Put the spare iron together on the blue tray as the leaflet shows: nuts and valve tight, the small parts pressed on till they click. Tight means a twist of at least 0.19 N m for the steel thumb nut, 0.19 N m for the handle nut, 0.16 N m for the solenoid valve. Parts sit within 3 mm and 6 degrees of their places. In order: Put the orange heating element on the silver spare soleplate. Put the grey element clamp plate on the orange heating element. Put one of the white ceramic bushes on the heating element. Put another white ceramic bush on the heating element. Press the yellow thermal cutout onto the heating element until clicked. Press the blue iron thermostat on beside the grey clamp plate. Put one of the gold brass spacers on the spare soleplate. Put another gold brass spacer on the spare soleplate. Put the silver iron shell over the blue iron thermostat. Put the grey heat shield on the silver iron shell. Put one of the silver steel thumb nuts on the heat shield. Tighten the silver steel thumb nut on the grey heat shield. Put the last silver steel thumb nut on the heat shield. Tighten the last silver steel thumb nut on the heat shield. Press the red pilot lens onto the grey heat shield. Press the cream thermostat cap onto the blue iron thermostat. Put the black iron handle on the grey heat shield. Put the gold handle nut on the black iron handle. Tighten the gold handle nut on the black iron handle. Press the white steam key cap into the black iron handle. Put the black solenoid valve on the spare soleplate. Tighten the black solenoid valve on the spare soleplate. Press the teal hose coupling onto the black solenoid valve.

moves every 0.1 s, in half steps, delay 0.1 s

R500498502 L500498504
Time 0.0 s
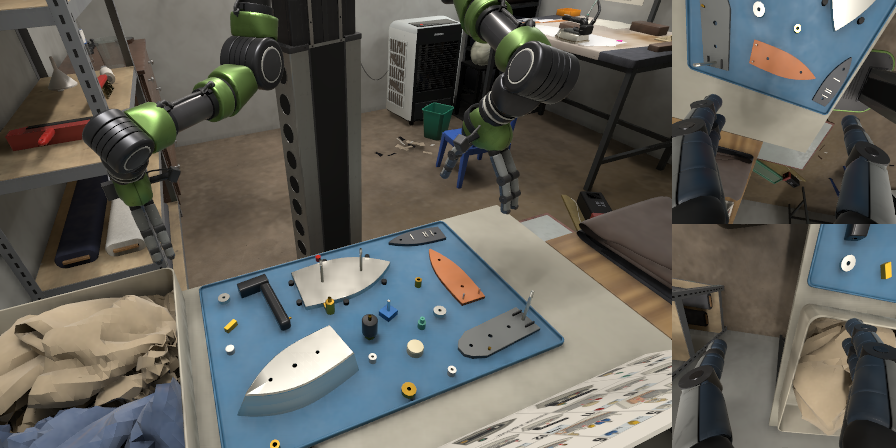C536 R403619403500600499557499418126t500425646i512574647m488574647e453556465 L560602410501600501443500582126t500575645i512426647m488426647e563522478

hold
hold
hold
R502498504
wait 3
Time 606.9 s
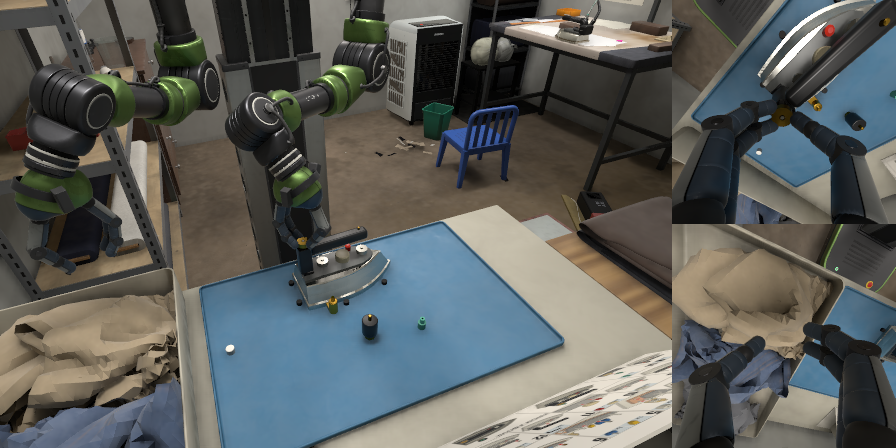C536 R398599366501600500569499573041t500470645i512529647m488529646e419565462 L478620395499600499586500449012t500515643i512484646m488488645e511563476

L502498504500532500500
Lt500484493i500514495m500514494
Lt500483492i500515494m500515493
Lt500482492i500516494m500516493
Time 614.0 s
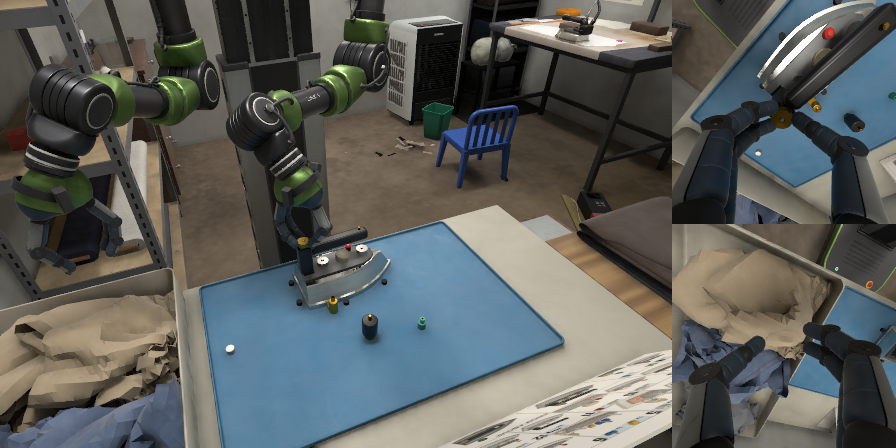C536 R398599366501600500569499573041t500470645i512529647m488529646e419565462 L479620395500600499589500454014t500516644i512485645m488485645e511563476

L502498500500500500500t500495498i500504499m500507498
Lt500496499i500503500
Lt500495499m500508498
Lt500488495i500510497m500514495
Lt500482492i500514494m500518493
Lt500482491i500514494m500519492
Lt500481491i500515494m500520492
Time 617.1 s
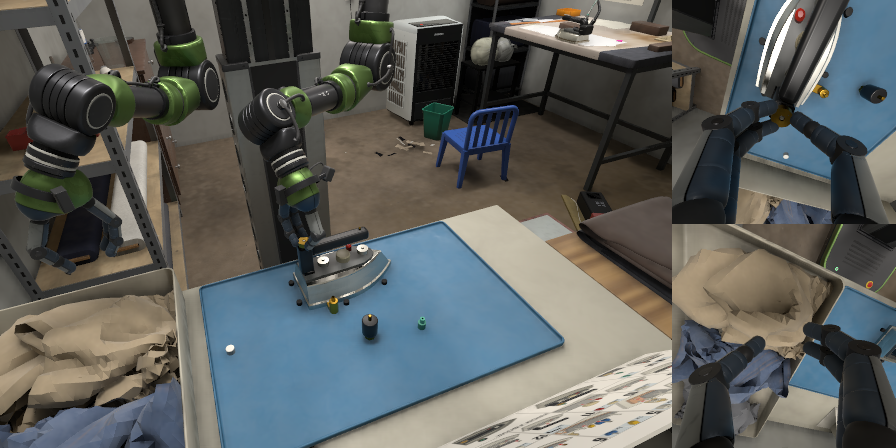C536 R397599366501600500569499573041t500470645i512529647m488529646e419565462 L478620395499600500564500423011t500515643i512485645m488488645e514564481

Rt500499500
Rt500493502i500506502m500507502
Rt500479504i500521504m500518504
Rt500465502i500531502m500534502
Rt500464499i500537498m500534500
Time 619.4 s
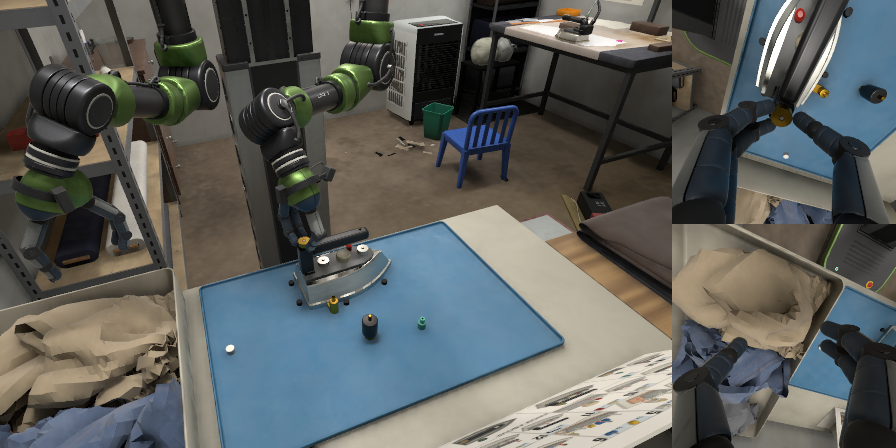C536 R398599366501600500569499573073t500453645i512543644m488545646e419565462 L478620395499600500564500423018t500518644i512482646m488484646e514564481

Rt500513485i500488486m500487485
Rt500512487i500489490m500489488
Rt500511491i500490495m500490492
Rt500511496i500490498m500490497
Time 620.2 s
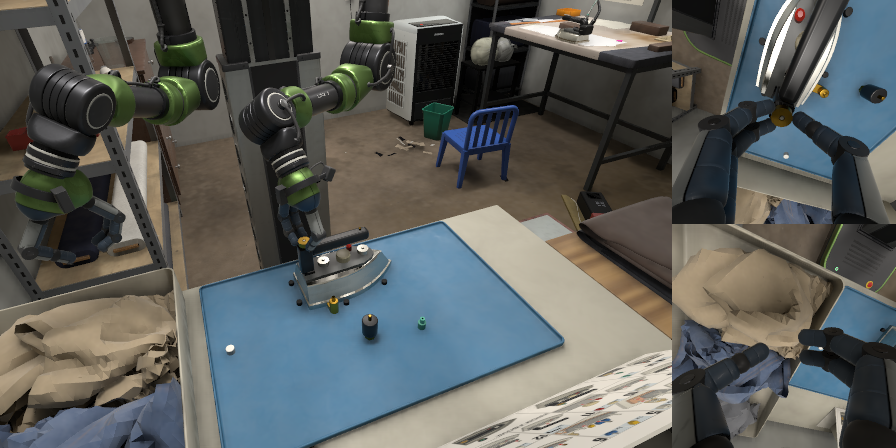C536 R398599366501600500569499573025t500478630i512520631m488521630e419565462 L478620395499600500564500423017t500518644i512482646m488485645e514564481

Rt500502500i500498500
Rt500503498i500497499m500498499
Rt500501500i500499500m500499500
Rt500503499i500498499m500498499 L508482505m500501500
Rt500500501i500500501m500499500 L518460506
Rm500499501 L545446512498490500500
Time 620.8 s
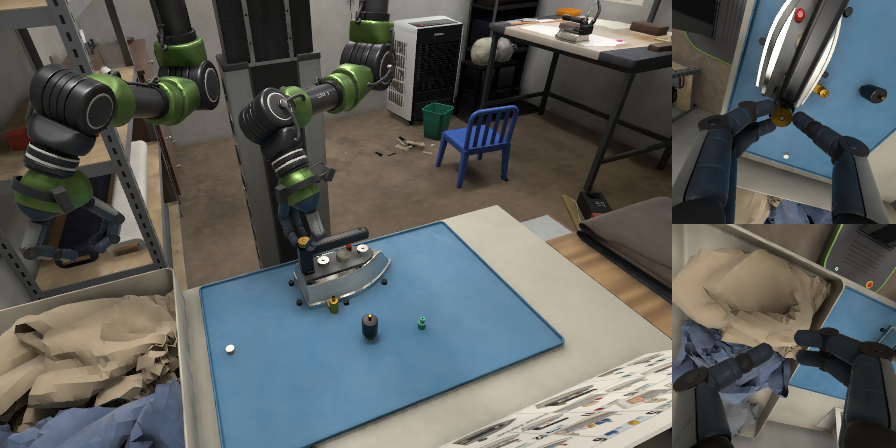C536 R397599366501600500569499573020t500481628i512518630m488519630e419565462 L479617395499600500564500423018t500518644i512482646m488484646e515565482

Rm500500501 L574448521500476500500
L602462530500466500500t500501500i500499500m500497500
R504498502 L615478535500462500500t500503501i500498501m500495501
R518508500500496500500 L621490535500462498500m500495501
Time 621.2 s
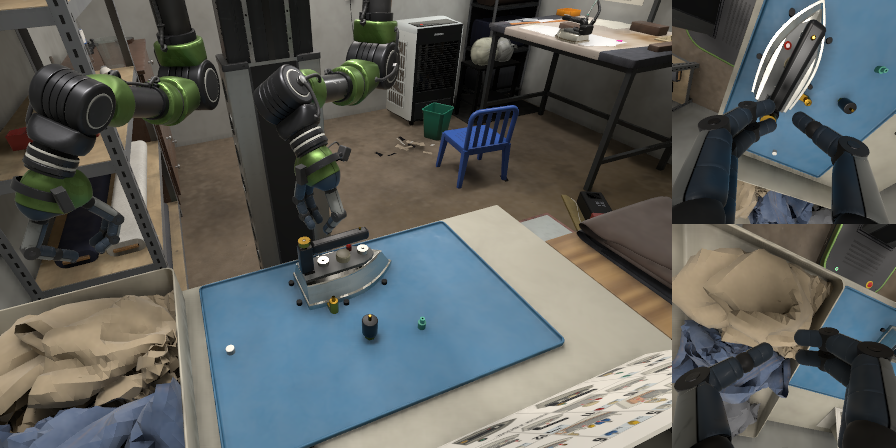C536 R398599366501600500569499573021t500481629i512518631m488519631e419565462 L495610399499600499576501435019t500519644i512481646m488483646e520565488

R539520496500490500500 L621496535500460498500t500503501
R569538492500484500500 L623494534500460498500t500502501i500499500
R593554491500478500500 L627494534500460498500i500499500
R609564490500476500500 L630490532500462498500m500499500
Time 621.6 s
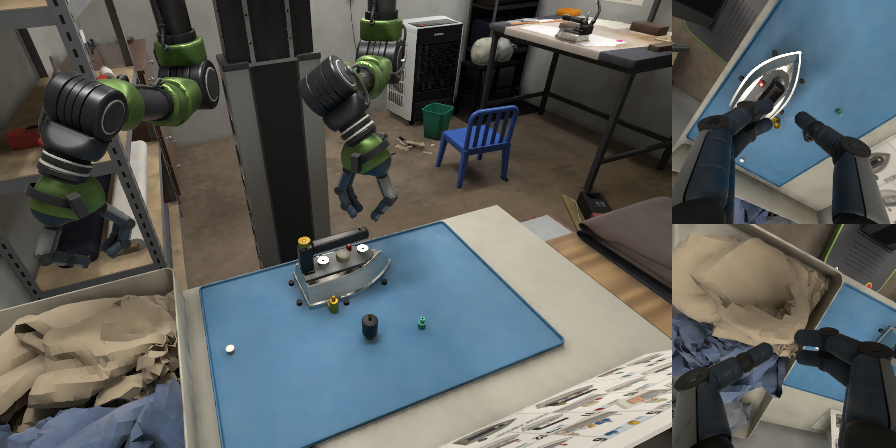C536 R405604365501600500564499577021t500481629i512518631m488519631e418565463 L514609404499600499588501452024t500521645i512480647m488480646e523565496

R614566486498474500500 L627490534500462498500
R616566485498474498500 L623490538500460498500
R616568487498474498500 L621490539500460498500
R614570488500474498500 L617490539500460498500
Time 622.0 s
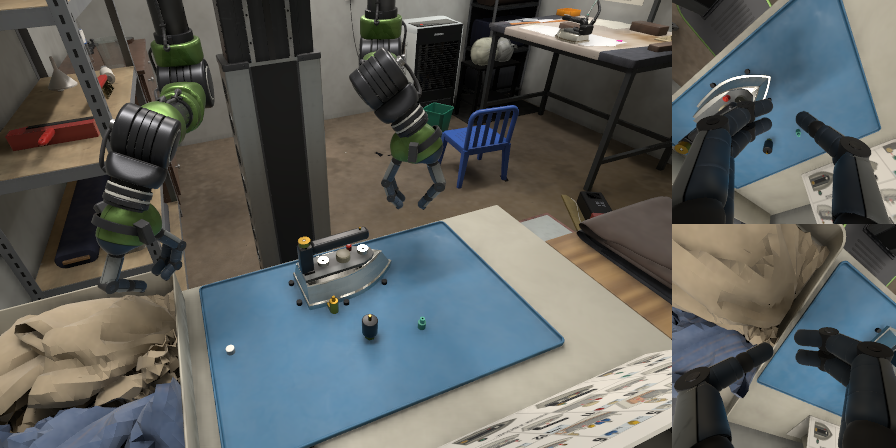C536 R428617362500600500549499587021t500481629i512518631m488519631e417565461 L539607411499600499597501477025t500522645i512479647m488479646e522565501

R603574489500474498500 L617490539500462498500
R582586487500472498500 L617488537500462498500
R555602487498474498500 L619488535500460498500
R531606491498476498500 L618490531500462498500
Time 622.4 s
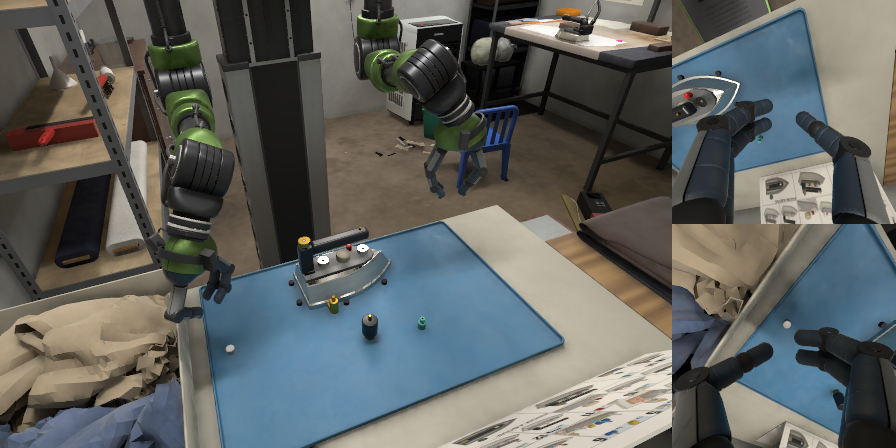C536 R443632360500600501535499594021t500481629i512518631m488519631e418565455 L559605417499600499600501501025t500522645i512479647m488479646e520565500

R514602495498482498500 L610496530500464498500
R504576498498488498500 L588504524500474498500
R500550502 L562510520500482498500
R498524502 L533508511
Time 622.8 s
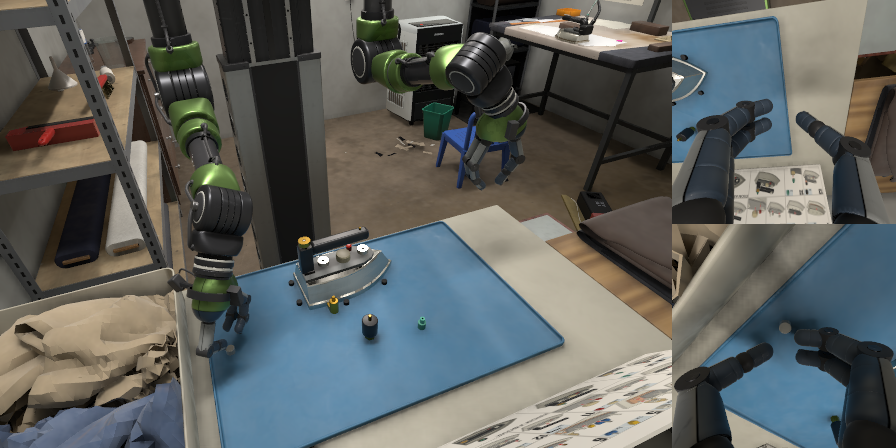C536 R445647359501600501526499596021t500481629i512518631m488519631e419565452 L576606422499600499598501518025t500522645i512479647m488479646e520565496

L513504507
hold
R498498502500500500500 L500500502
hold
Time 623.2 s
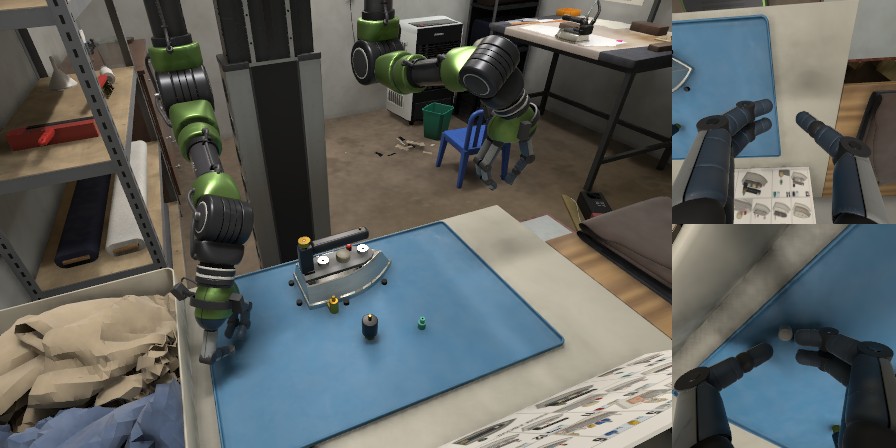C536 R445648359501600500526499596021t500481629i512518631m488519631e419565452 L578606423500600499598501520025t500522645i512479647m488479646e520565495

hold
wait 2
L498498500
hold
hold
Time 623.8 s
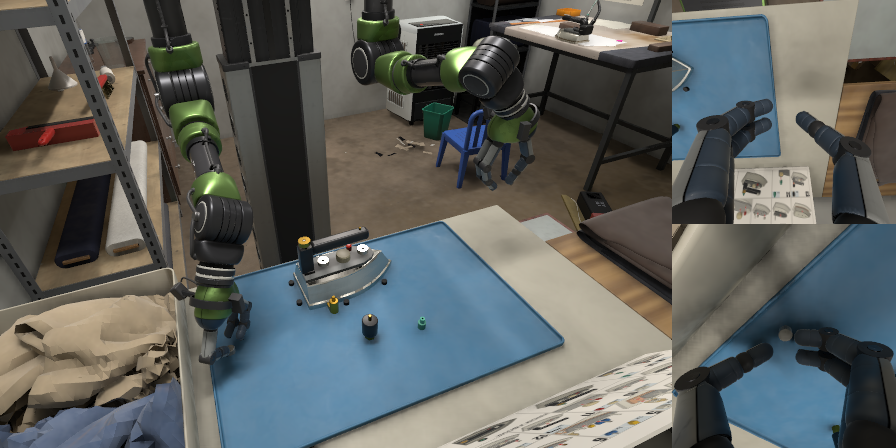C536 R445648359501600500526499596021t500481629i512518631m488519631e419565452 L578606422500600499598500520025t500522645i512479647m488479646e521565495

hold
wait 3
R500508504
R501518506
R501524506
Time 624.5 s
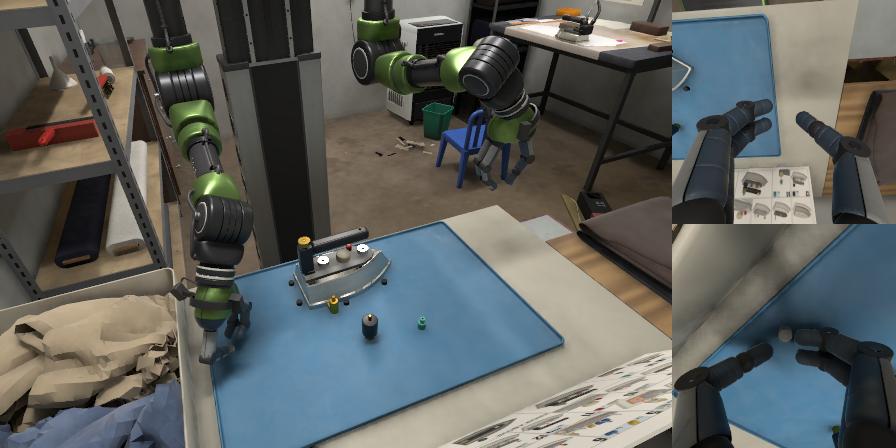C536 R445650360501600501526499596021t500481629i512518631m488519631e419565452 L578606422500600499598500520025t500522645i512479647m488479646e521565495

R502524502
R502518500
R502514502
hold
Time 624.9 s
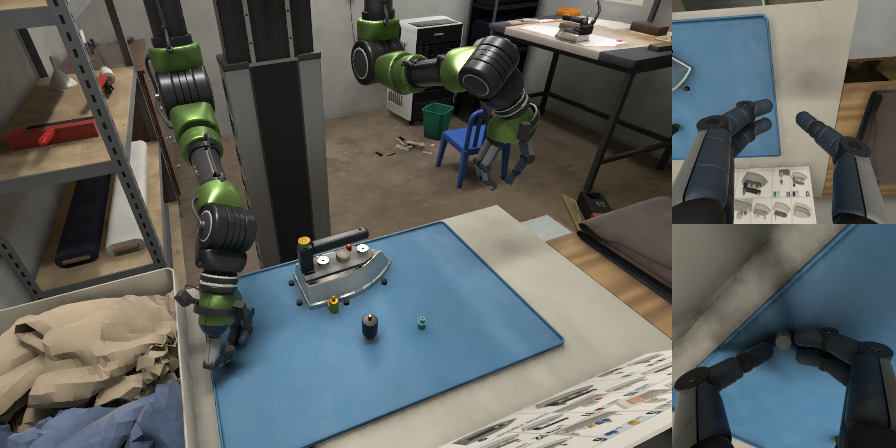C536 R445653359501600501526499596021t500481629i512518631m488519631e420565450 L578606422500600499598500520025t500522645i512479647m488479646e521565495

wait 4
R498500502
hold
hold
Rt500504501i500495500m500495500
hold
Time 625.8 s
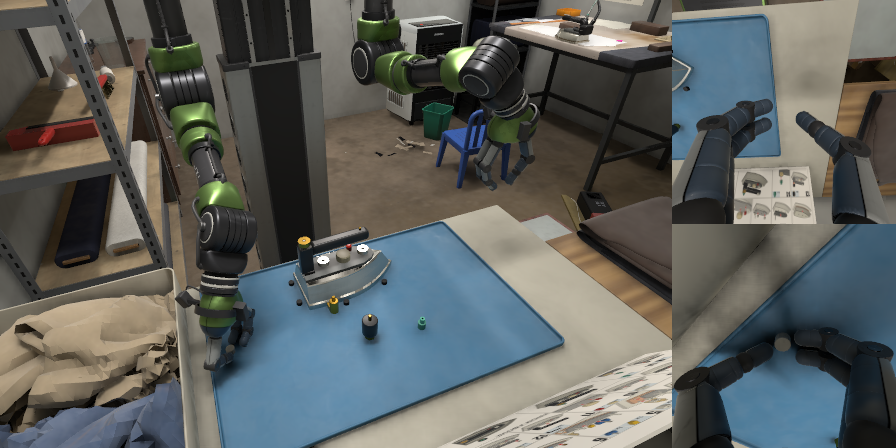C536 R445654360501600500526499596021t500481629i512518631m488519631e420565450 L578606422500600499598500520025t500522645i512479647m488479646e521565495

Rt500505500i500494500m500495500
R498502502t500505500i500494500m500495500
Rt500505500m500495500
Rt500502499i500499499m500499499
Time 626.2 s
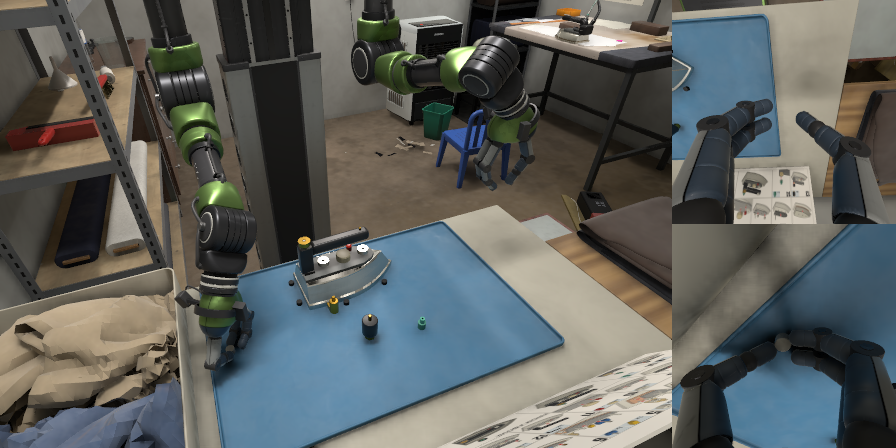C536 R445653359501600500526500596010t500485630i512513632m488512631e420565450 L578606422500600499598500520025t500522645i512479647m488479646e521565495

Rt500503497i500497497m500499498
R500502504
Rt500504498i500495498m500498499
R500498502
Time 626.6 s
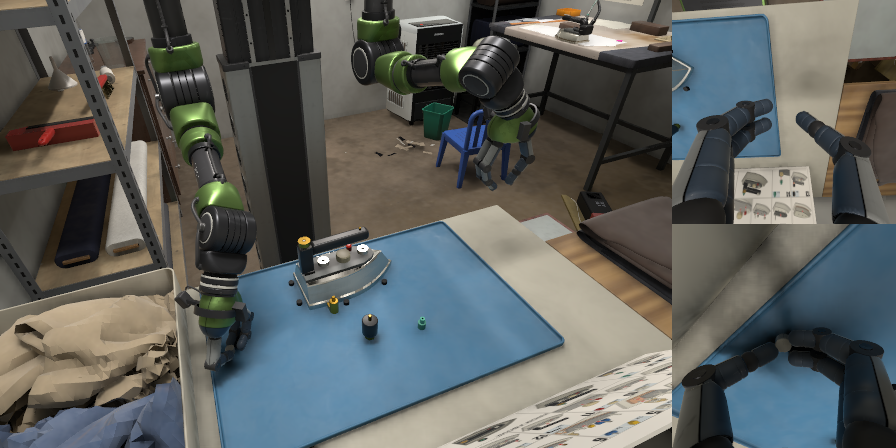C536 R445654360501600500526499596008t500486628i512513631m488511629e420565450 L578606422500600499598500520025t500522645i512479647m488479646e521565495

hold
hold
hold
R500482502
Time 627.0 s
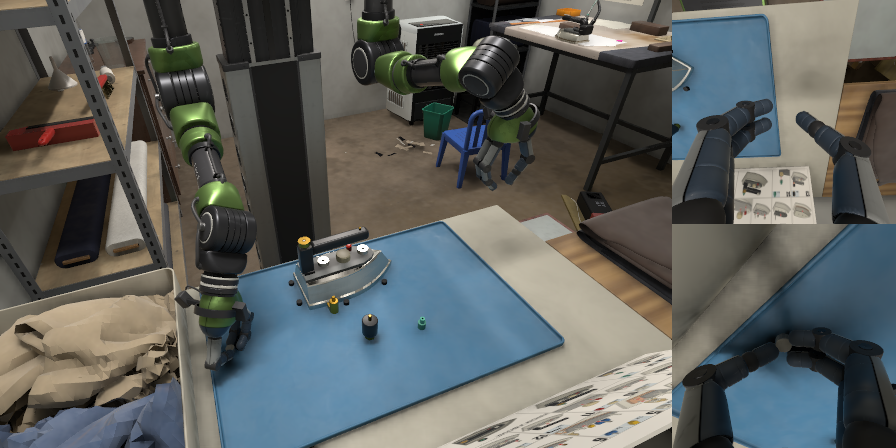C536 R445654360501600500526499596007t500487629i512513631m488509629e420565450 L578606422500600499598500520025t500522645i512479647m488479646e521565495

R500460504
R500426502
R502400504
R513382509
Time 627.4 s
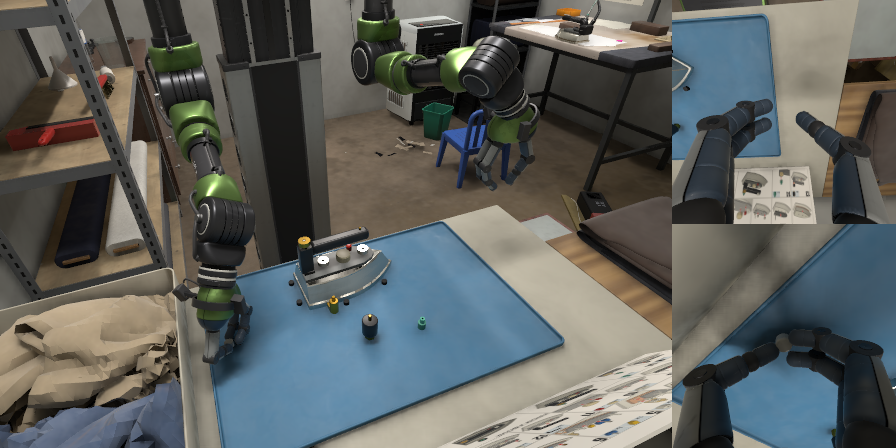C536 R445643360501600500526500596007t500487629i512513631m488509629e418565454 L578606422500600499598500520025t500522645i512479647m488479646e521565495

R526380522502500500500
R554400543
R576428563
R593456577
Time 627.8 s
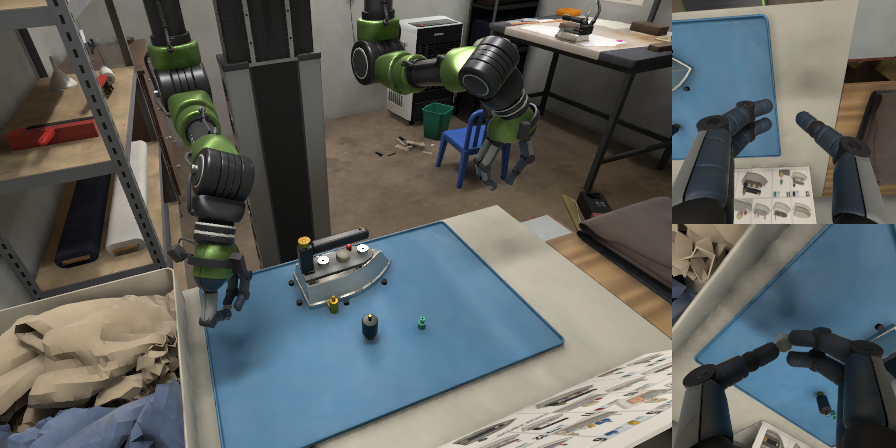C536 R451626364501600500526499596007t500487629i512513631m488509629e416565458 L578606422500600499598500520025t500522645i512479647m488479646e521565495

R601470580502502500500t500502499i500494496
R603480582
R603480582
R605480582502500500500
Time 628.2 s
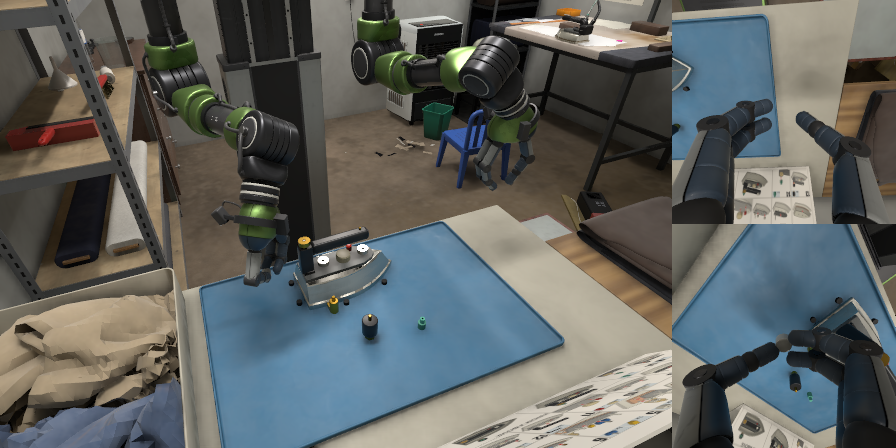C536 R469621378500600501527499596007t500486629i512512631m488509629e415565457 L578606422500600499598500520025t500522645i512479647m488479646e521565495

R605476582504500500500
R607474584
R607476586
R606480590
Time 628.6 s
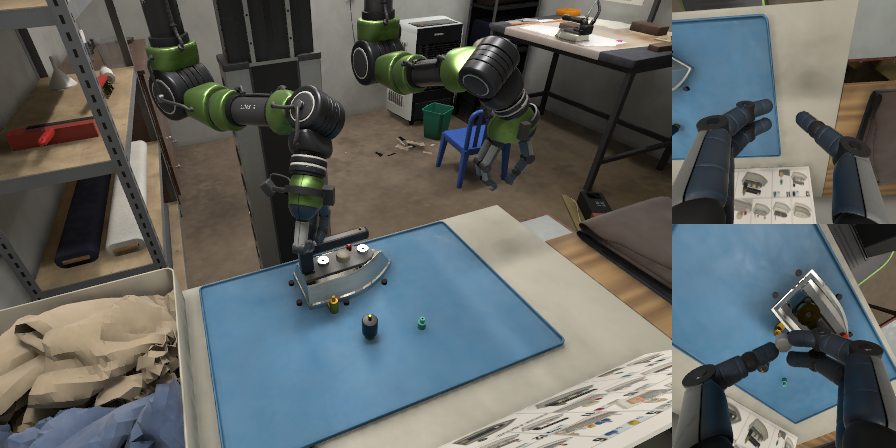C536 R489616394500600502527498596007t500486629i512512631m488509629e420565453 L578606422500600499598500520025t500522645i512479647m488479646e521565495

R602488590
R582512574
R557536552
R532544527
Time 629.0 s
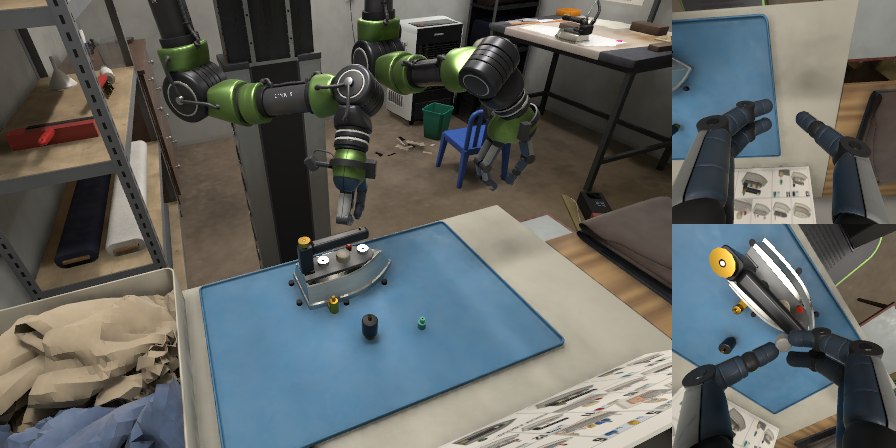C536 R503616406500600502527498596007t500486629i512512631m488509629e428565451 L578606422500600499598500520025t500522645i512479647m488479646e521565495

R513534509
hold
R500506500
hold
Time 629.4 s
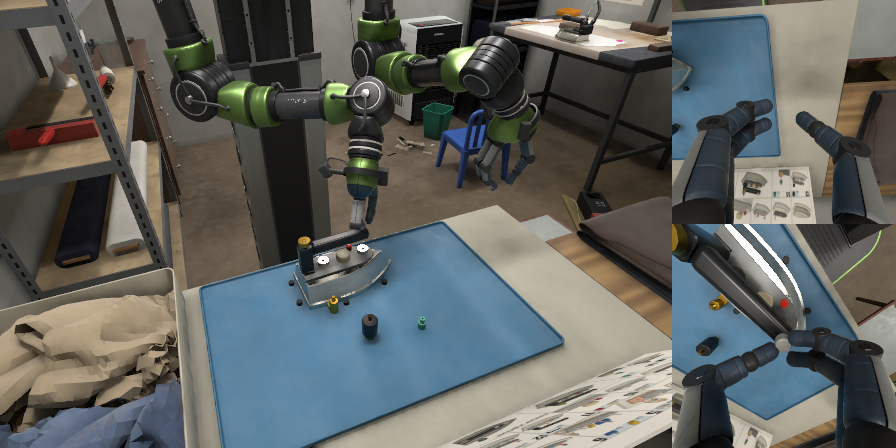C536 R506622408500600502527498596007t500486629i512512631m488509629e430565450 L578606422500600499598500520025t500522645i512479647m488479646e521565495

hold
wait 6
R496498502
hold
hold
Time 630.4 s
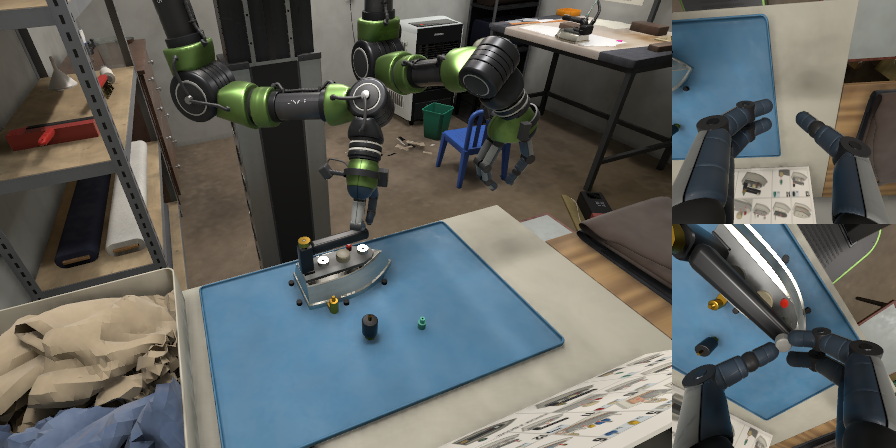C536 R506622408500600502527498596007t500486629i512512631m488509629e429565451 L578606422500600499598500520025t500522645i512479647m488479646e521565495

hold
R498498498504500496500
R499498494509500493500
hold
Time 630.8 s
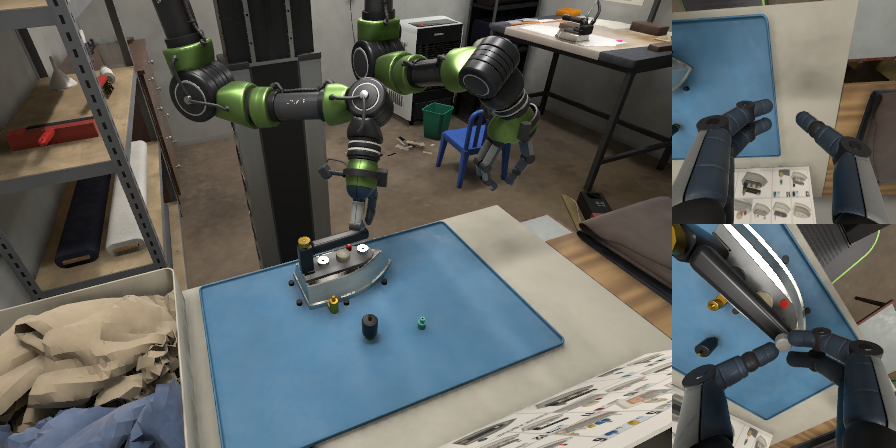C536 R506622408502600506527494596007t500486629i512512631m488509629e429565450 L578606422500600499598500520025t500522645i512479647m488479646e521565495

hold
R498498500
hold
hold
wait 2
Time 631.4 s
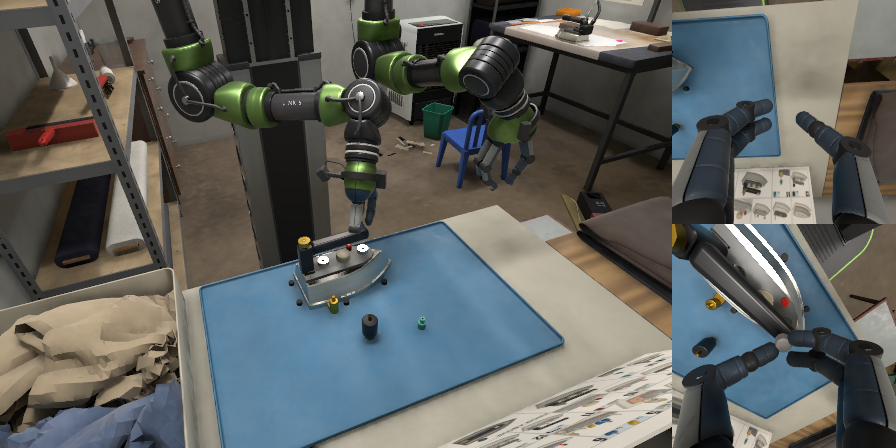C536 R506621407503600506527493596007t500486629i512512631m488509629e429565450 L578606422500600499598500520025t500522645i512479647m488479646e521565495

hold
R500500502
R500502502
hold
R500502502
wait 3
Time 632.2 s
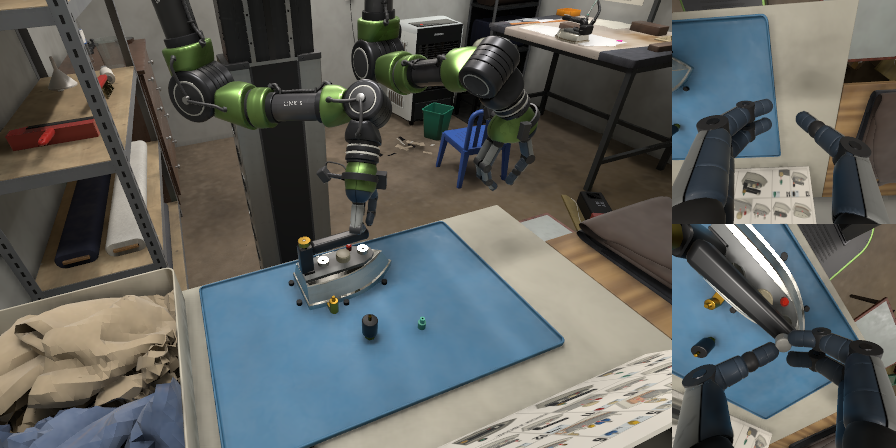C536 R506622407503600506527493596007t500486629i512512631m488509629e429565450 L578606422500600499598500520025t500522645i512479647m488479646e521565495

R498498502
hold
hold
hold
R498498502
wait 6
R498498504
R498500504
hold
R498502502
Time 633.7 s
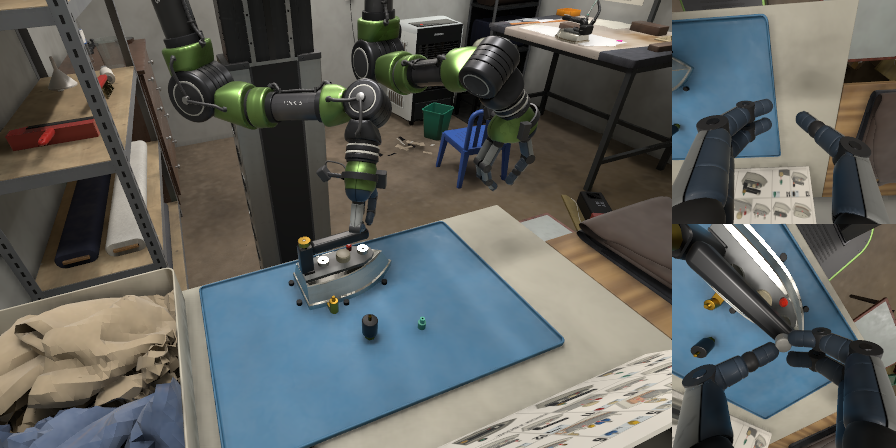C536 R506622408503600506527493596007t500486629i512512631m488509629e429565450 L578606422500600499598500520025t500522645i512479647m488479646e521565495

R498502500
hold
hold
hold
hold
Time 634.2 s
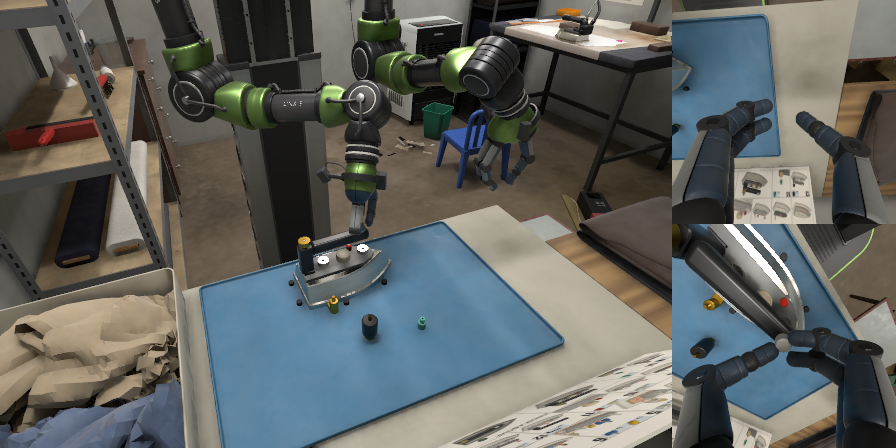C536 R506622408503600506527493596007t500486629i512512631m488509629e429565450 L578606422500600499598500520025t500522645i512479647m488479646e521565495

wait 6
R498500502
R498502502
R498504502
hold
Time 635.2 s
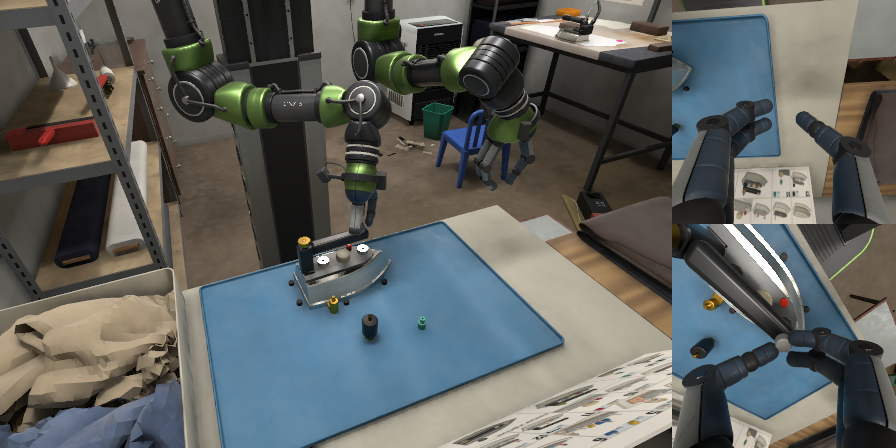C536 R506623408503600506527493596007t500486629i512512630m488509629e429565450 L578606422500600499598500520025t500522645i512479647m488479646e521565495

hold
hold
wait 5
R498500500
R498502500
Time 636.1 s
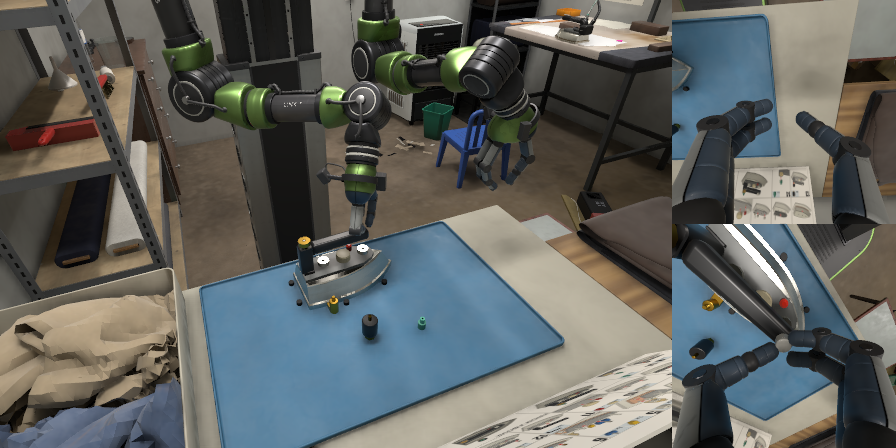C536 R506623408503600506527493596008t500486629i512513630m488509629e429565450 L578606422500600499598500520025t500522645i512479647m488479646e521565495

hold
R498502502
hold
hold
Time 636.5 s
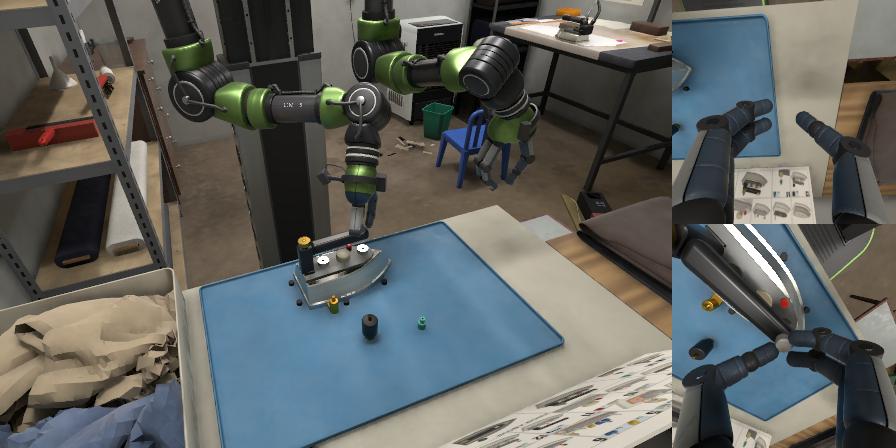C536 R506623408503600506527493596008t500486629i512513630m488509629e429565450 L578606422500600499598500520025t500522645i512479647m488479646e521565495

hold
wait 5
Rt500501500i500497498
Rt500499500i500499500
Rt500498500i500501500m500502500
